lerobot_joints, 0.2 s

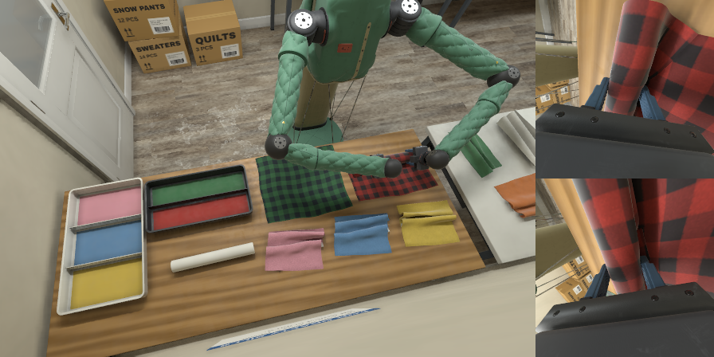R joints 72 26 -91 99 -76 93 -17, 610 26 32, -55 -1 -83, 83 1 -55, 52. L joints 74 51 -94 107 103 -96 147, 608 247 33, -56 0 -83, 83 1 -56, 52. Torso joints 686. Base. Camera 1164 -614 1272, -42 9 -90, 20 98 1
{"right_j1.pos": 71.9, "right_j2.pos": 25.5, "right_j3.pos": -91.2, "right_j4.pos": 98.9, "right_j5.pos": -76.0, "right_j6.pos": 93.5, "right_j7.pos": -16.9, "right_grip.pos": 47, "left_j1.pos": 74.3, "left_j2.pos": 50.6, "left_j3.pos": -94.3, "left_j4.pos": 106.7, "left_j5.pos": 103.3, "left_j6.pos": -95.8, "left_j7.pos": 146.8, "left_grip.pos": 47, "t1.pos": 686.2, "forward.pos": 0.0, "left.pos": 0.0, "turn_left.pos": 0.0}

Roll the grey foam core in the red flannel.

{"right_j1.pos": 70.8, "right_j2.pos": 24.9, "right_j3.pos": -90.3, "right_j4.pos": 95.9, "right_j5.pos": -71.2, "right_j6.pos": 95.8, "right_j7.pos": -18.5, "right_grip.pos": 44, "left_j1.pos": 74.3, "left_j2.pos": 49.1, "left_j3.pos": -94.8, "left_j4.pos": 103.4, "left_j5.pos": 107.9, "left_j6.pos": -98.8, "left_j7.pos": 145.4, "left_grip.pos": 44, "t1.pos": 685.7, "forward.pos": 0.0, "left.pos": 0.0, "turn_left.pos": 0.0}
